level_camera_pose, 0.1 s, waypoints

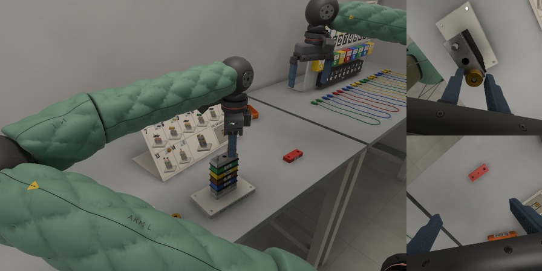R 338 279 815, 0 100 0, -96 0 -26, 110. L 74 398 605, 0 100 0, 8 0 100, 34. Camera 561, -1 51 86, 100 2 0
R584570454500600500404500474110 L518599401500600500508500600034

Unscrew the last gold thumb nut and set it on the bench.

L518599401500600500583500556034
